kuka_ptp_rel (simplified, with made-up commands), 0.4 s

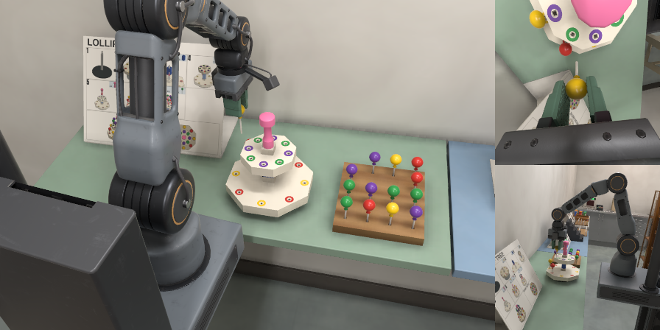R joints -1 13 117 0 51 93, 443 3 222, -1 -1 -100, -100 5 1, 26. Torso joints 536. Base. Camera -426 -391 894, 68 30 -67, 35 -94 -6

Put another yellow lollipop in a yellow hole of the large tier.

PTP_REL {A1 -0.35, A2 3.46, A3 10.05, A4 0.53, A5 -13.56, A6 -7.90}
GRIP(19.8)
